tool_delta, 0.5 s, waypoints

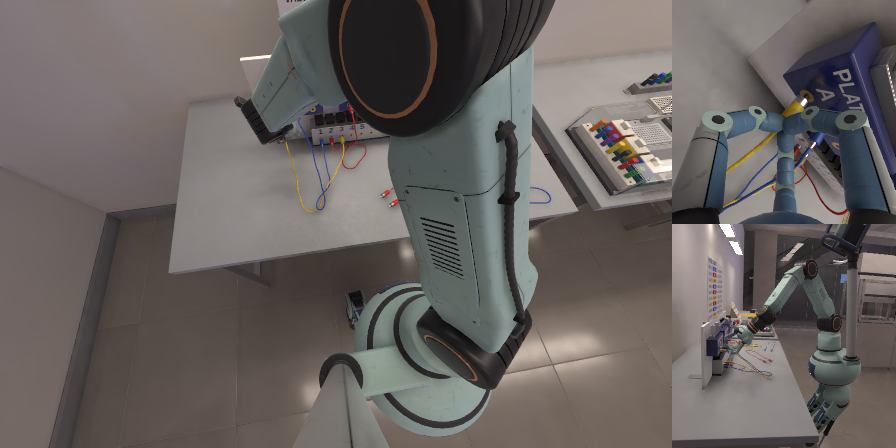R -158 498 517, -12 71 69, 84 -30 46, 1, tips 0 -9 133, 7 3 130, -7 6 134. Base. Head -9 68. Camera 661, 0 93 37, 100 0 0

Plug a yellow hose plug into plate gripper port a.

R513506514500500500499t500511493i492496495m513490489 B500500500
